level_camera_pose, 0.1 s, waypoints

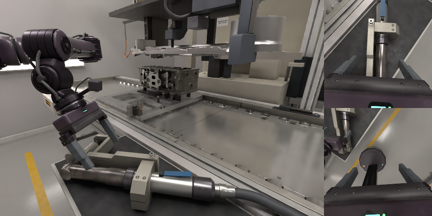R -288 13 167, 0 100 0, -2 0 -100, 110. L -158 240 367, 49 86 -12, -24 0 -97, 110. Camera 357, 0 33 94, 100 1 0
R428503292500600500498500400110 L460560342549586488476500403110

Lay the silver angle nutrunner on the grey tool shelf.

L460559342549586488477500403110
